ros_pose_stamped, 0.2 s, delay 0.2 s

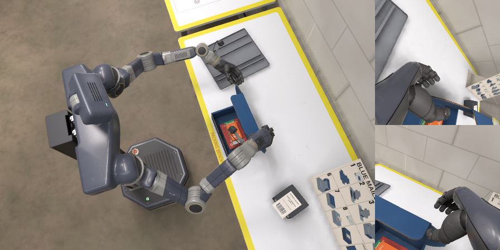R 635 -195 1116, 14 42 -90, 97 11 20, 46, tips 14 16 125, 21 77 125, 4 78 126, -12 79 122, -30 91 109. L 665 125 996, 10 -99 -9, -78 -13 62, 60, tips 15 -9 124, 21 -84 126, 4 -85 125, -12 -84 122, -27 -87 109. Base. Camera 351 -514 2353, 0 34 -94, 95 -30 -10
right_pose: {position: {x: 0.6349, y: -0.1955, z: 1.1158}, orientation: {x: -0.635, y: -0.739, z: -0.209, w: 0.084}}
right_gripper: {position: 0.0462}
right_thumb: {thumb_x: 0.0139, thumb_y: 0.0164, thumb_z: 0.1255}
right_index: {index_x: 0.0211, index_y: 0.0773, index_z: 0.1254}
right_middle: {middle_x: 0.0041, middle_y: 0.0780, middle_z: 0.1255}
right_ring: {ring_x: -0.0124, ring_y: 0.0787, ring_z: 0.1216}
right_little: {little_x: -0.0302, little_y: 0.0912, little_z: 0.1086}
left_pose: {position: {x: 0.6650, y: 0.1248, z: 0.9959}, orientation: {x: 0.680, y: -0.289, z: 0.324, w: 0.591}}
left_gripper: {position: 0.0602}
left_thumb: {thumb_x: 0.0152, thumb_y: -0.0092, thumb_z: 0.1242}
left_index: {index_x: 0.0207, index_y: -0.0843, index_z: 0.1257}
left_middle: {middle_x: 0.0038, middle_y: -0.0845, middle_z: 0.1252}
left_ring: {ring_x: -0.0124, ring_y: -0.0845, ring_z: 0.1220}
left_little: {little_x: -0.0273, little_y: -0.0867, little_z: 0.1090}
base: {forward: 0.0000, left: 0.0000, turn_left: 0.000}

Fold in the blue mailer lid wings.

right_pose: {position: {x: 0.6349, y: -0.2607, z: 1.0945}, orientation: {x: -0.666, y: -0.670, z: -0.210, w: 0.253}}
right_gripper: {position: 0.0466}
right_thumb: {thumb_x: 0.0139, thumb_y: 0.0166, thumb_z: 0.1255}
right_index: {index_x: 0.0216, index_y: 0.0777, index_z: 0.1249}
right_little: {little_x: -0.0313, little_y: 0.0944, little_z: 0.1073}
left_pose: {position: {x: 0.6649, y: 0.1322, z: 1.0060}, orientation: {x: 0.737, y: -0.283, z: 0.269, w: 0.551}}
left_gripper: {position: 0.0604}
left_thumb: {thumb_x: 0.0146, thumb_y: -0.0088, thumb_z: 0.1243}
left_index: {index_x: 0.0207, index_y: -0.0845, index_z: 0.1257}
left_middle: {middle_x: 0.0038, middle_y: -0.0838, middle_z: 0.1254}
left_ring: {ring_x: -0.0124, ring_y: -0.0847, ring_z: 0.1220}
left_little: {little_x: -0.0273, little_y: -0.0866, little_z: 0.1091}
base: {forward: 0.0001, left: 0.0001, turn_left: 0.000}
